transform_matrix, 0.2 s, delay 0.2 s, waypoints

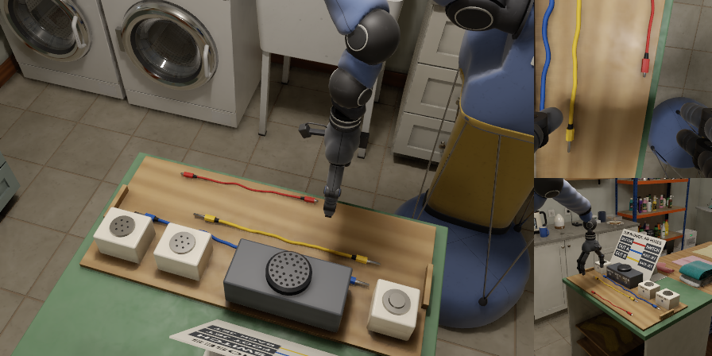R 558 -422 997, 0 0 -100, -99 -13 0, 121, tips 0 -74 177, 15 69 178, -15 69 178. Base. Camera 1268 -310 1858, -60 -23 -77, -36 93 1
matrix: 0.132 -0.991 0.001 0.558 -0.991 -0.132 0.004 -0.422 -0.004 -0.002 -1.000 0.997; gripper: 0.121; thumb: 0.000 -0.074 0.177; index: 0.015 0.069 0.178; middle: -0.015 0.069 0.178
base: 0.000 0.000 0.000

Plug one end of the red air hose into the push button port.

matrix: 0.201 -0.980 0.000 0.529 -0.980 -0.201 0.006 -0.485 -0.006 -0.001 -1.000 0.929; gripper: 0.093; thumb: 0.000 -0.062 0.177; index: 0.015 0.050 0.178; middle: -0.015 0.050 0.178
